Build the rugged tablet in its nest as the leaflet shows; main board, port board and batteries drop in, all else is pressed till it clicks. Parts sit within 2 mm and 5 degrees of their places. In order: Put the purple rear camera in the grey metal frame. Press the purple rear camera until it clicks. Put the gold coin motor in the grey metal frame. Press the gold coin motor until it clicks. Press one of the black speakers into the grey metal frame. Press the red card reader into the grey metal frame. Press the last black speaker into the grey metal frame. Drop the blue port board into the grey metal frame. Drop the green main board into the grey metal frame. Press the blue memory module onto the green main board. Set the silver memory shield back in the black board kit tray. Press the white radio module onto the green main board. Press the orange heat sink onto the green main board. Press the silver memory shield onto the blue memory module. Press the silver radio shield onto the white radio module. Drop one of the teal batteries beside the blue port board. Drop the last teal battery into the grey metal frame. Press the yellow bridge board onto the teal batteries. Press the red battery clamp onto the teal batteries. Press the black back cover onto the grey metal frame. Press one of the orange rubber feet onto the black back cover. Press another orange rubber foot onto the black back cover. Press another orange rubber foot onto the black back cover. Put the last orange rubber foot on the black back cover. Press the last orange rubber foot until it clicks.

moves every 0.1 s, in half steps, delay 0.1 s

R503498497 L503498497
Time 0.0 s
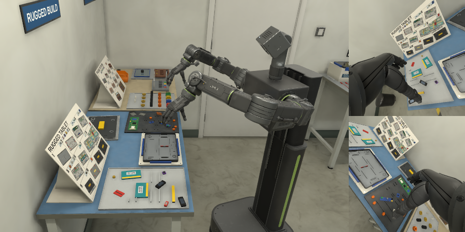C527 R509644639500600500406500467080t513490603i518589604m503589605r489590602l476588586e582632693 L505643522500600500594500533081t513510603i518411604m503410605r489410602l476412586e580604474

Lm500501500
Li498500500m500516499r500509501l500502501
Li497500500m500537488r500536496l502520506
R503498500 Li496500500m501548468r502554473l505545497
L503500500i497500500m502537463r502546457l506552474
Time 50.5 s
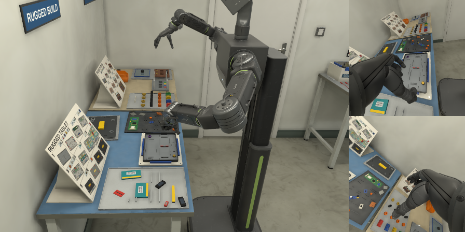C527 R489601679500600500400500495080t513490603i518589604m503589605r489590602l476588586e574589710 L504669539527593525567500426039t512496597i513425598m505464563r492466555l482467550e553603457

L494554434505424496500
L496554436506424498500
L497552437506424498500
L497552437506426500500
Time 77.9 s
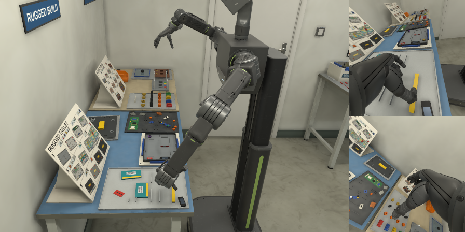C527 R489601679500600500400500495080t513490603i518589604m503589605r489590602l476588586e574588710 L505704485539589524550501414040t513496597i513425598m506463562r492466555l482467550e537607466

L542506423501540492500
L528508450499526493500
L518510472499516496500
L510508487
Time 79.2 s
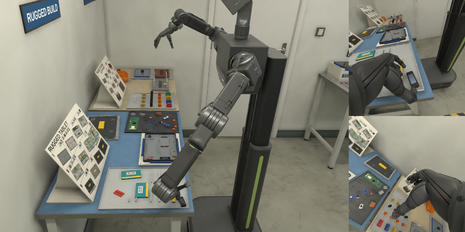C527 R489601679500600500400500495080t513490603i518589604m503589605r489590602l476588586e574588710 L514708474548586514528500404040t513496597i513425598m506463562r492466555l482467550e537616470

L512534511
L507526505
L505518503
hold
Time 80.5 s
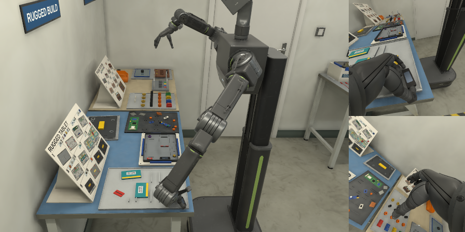C527 R489601679500600500400500495080t513490603i518589604m503589605r489590602l476588586e574588710 L515714475549586513527500404033t513492592i513430593m506463562r492466555l482467550e537623474

L504506502t500494499i500504499
Li500505499
Lt500499500i500501500
Lt500498500i501503499m500500499r500500499
Lt500496500i501505499m500500497r500500498l501500498
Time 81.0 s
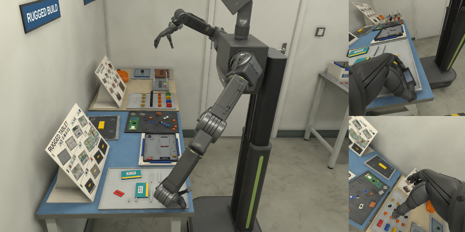C527 R489601679500600500400500495080t513490603i518589604m503589605r489590602l476588586e574588710 L515715475548586513527500404030t514490591i513432591m506463560r492466554l482467549e537624475

hold
Lm500500497r500500497
Lt499496500m500500497l500500498
hold
Lm500500497r500500498l500500498
L503498500
L503496500
L503490500
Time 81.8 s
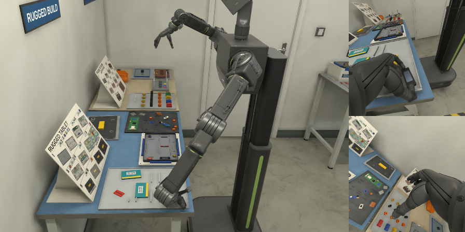C527 R489601679500600500400500495080t513490603i518589604m503589605r489590602l476588586e574588710 L515715476549586513527500404030t513490591i513432591m506463556r492467551l482467546e537623475

L503482500t500495499i500505499m500500499r500499499l500499499
L500470503
L499460508500496500500
L496454529501490502500m500499498r500499498l500499498
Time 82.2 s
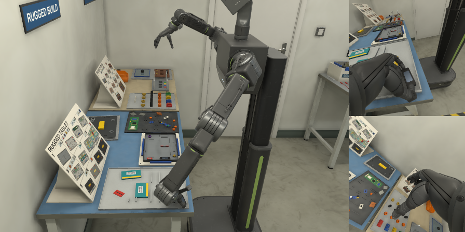C527 R489601679500600500400500495080t513490603i518589604m503589605r489590602l476588586e574588710 L515712476549586513527500404030t513490591i513432591m506463555r492466550l482466545e538619471

L493454553501482502500
L488464588501474502500
L483476616500466500500
L480486637502460499500i501506499r499499499l500499500
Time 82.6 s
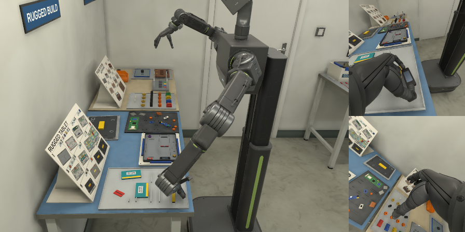C527 R489601679500600500400500495080t513490603i518589604m503589605r489590602l476588586e574588710 L513706487546587518538499407030t513489591i513432591m506462553r492465548l482466543e541609464

L479490646502456499500
L480492647503454500500
L480492647501454502500
L479494649501454502500
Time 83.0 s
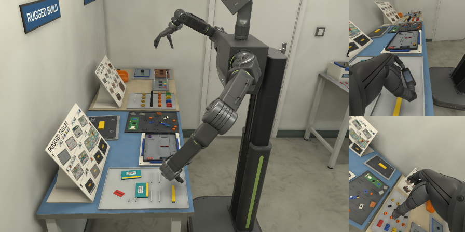C527 R489601679500600500400500495080t513490603i518589604m503589605r489590602l476588586e574588710 L510705509542586528557499418030t513489591i513432591m506462553r491464547l482465543e542607463

L476496651501454502500
L474498653501454502500
L476498651501454502500
L477498650501456502500
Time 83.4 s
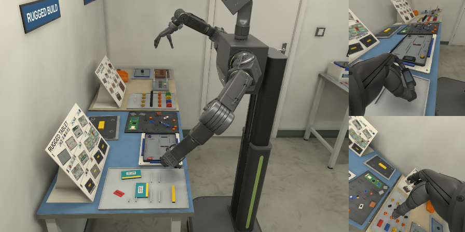C527 R489601679500600500400500495080t513490603i518589604m503589605r489590602l476588586e574588710 L505705532533587537575499434030t513489591i513432591m506462553r491464547l482465543e538610466

L479498646500456500500t500494498i501507499
L482498646500456500500
L483498648500454500500
L483500650501454502500t500496500i500504500
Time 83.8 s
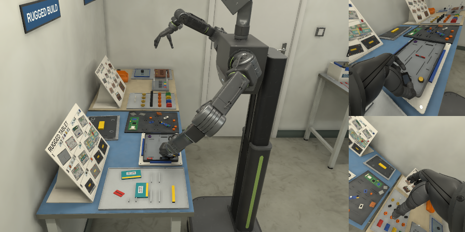C527 R489601679500600500400500495080t513490603i518589604m503589605r489590602l476588586e574588710 L501705554524587544588499452021t513484590i514439591m506462553r491464547l482465543e533617473

L503498495500502500500t500502501i500501501m500501509r501502508l501502507
Lt500499501i500504501
L509498424t501498501i501504501
Lt501496500i501505500
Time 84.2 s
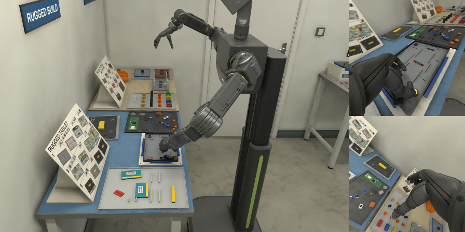C527 R489601679500600500400500495080t513490603i518589604m503589605r489590602l476588586e574588710 L501704555524587544588499453017t513483591i514442592m506463561r492466555l482467550e534618473

Lt501495500i501505500
Li500505500
Lt500497500i500505500
Lt500497500i500505500
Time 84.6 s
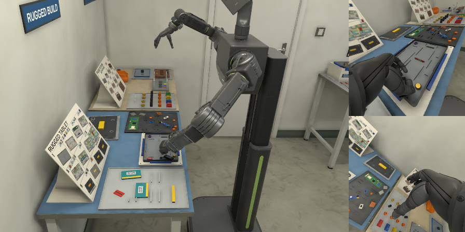C527 R489601679500600500400500495080t513490603i518589604m503589605r489590602l476588586e574588710 L501705554525587543588499452010t514478591i515448592m506463562r492466555l482467550e534617473

Lt500497500i500505500
Lt501496500i501505500
L502496499t500496500i500505500
L502490499t500496500i500505500
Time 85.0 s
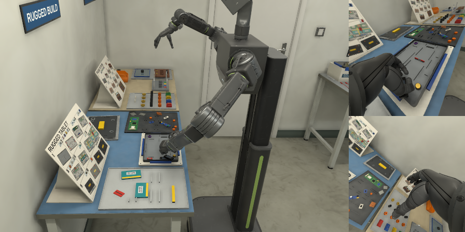C527 R489601679500600500400500495080t513490603i518589604m503589605r489590602l476588586e574588710 L501704554525587543588499452003t515474591i516454592m506463562r492466555l482467550e534617473

L502480499t500497500i501504500
L502466499t500496500
L499450490497496503500t500495500
L495434475491494505500t500495500e491434476
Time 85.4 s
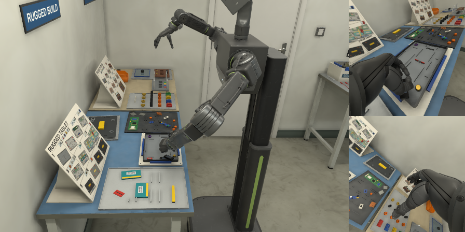C527 R489601679500600500400500495080t513490603i518589604m503589605r489590602l476588586e574588710 L501700554524587543588499452000t514469591i517458592m506463562r492466555l482467550e533614472

L482434450484486509500t500495500e495424473
L468450422472478513500t500495499e501428473
L462472409466474516500t500498498i500503498e508442475
L463488413468476514500t501495496i501506496m500500498r500500498l500500498
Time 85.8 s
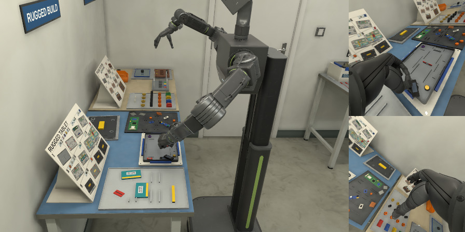C527 R489601679500600500400500495080t513490603i518589604m503589605r489590602l476588586e574588710 L497692544515593535592499461000t514466591i516457592m506463562r492466555l482467550e533603467

L472494429473482512500m500500497
L479498450481486508500r500500497e512492490
L487498469m500500497l500500498
Lm500500497r499500498
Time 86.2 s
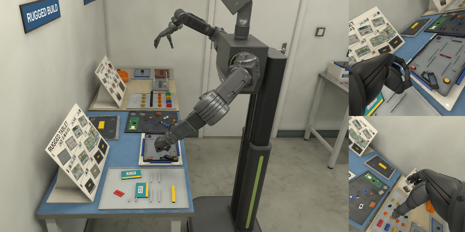C527 R489601679500600500400500495080t513490603i518589604m503589605r489590602l476588586e574588710 L493692535508597525595500469000t514466590i518458591m506463559r492466553l482467548e535600465

L498500491r499500498l501500498
Lm500500497r500500498l501499498
Lr500500498
Lm500500498r500500498l500500498
Lm500500498r500500498l500500498
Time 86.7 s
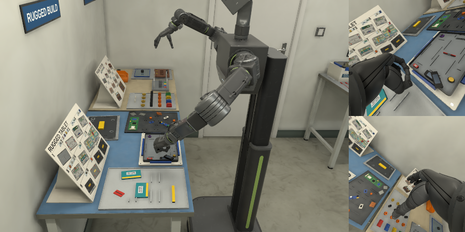C527 R489601679500600500400500495080t513490603i518589604m503589605r489590602l476588586e574588710 L492692534507597524595500469000t514466590i519458591m506463554r492466549l482466544e536601465

Lr500499498
Lm500499498
L504502502500502500500t500498499i498503498m500499500
L507506505503506497500t499510505i497491503m500500504r500500503l500500502
L512512511506516495500t499523508i497475507m500500506l500501503
L517522520512524490500t498529507i496468506m500501508r500501507l500501506
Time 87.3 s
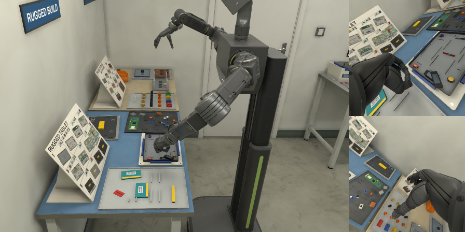C527 R489601679500600500400500495080t513490603i518589604m503589605r489590602l476588586e574588710 L492692534508597524595500468000t514470592i516455593m506463555r492466549l482466545e535601465

L520530527515534487500t499522503m500501506
L522536536519540482500
L522536536517542480500t500504499
L520532530514536483500
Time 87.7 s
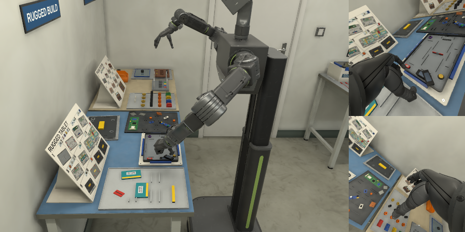C527 R489601679500600500400500495080t513490603i518589604m503589605r489590602l476588586e574588710 L496697539520594529588496452038t512495597i513426598m506464562r492466555l482467550e530602469

L517524523510528487500
L510514515506518492500
L508508509
hold
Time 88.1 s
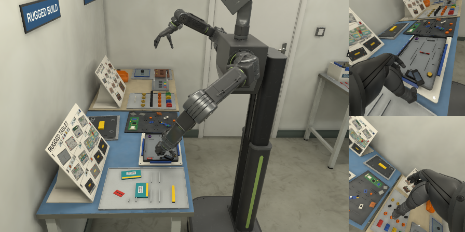C527 R489601679500600500400500495080t513490603i518589604m503589605r489590602l476588586e574588710 L498701543531590530579493439039t513496597i512425598m506464562r492466555l482467550e525603474

L503500500
hold
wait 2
L504506507
L506512516
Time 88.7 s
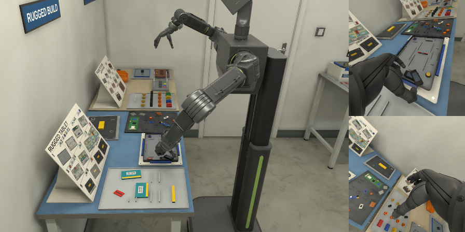C527 R489601679500600500400500495080t513490603i518589604m503589605r489590602l476588586e574588710 L498701543532590530578493438039t513496597i512425598m506464562r492466555l482467550e525603474

L509522526
L510530531501500502500
L508534525
L507534515
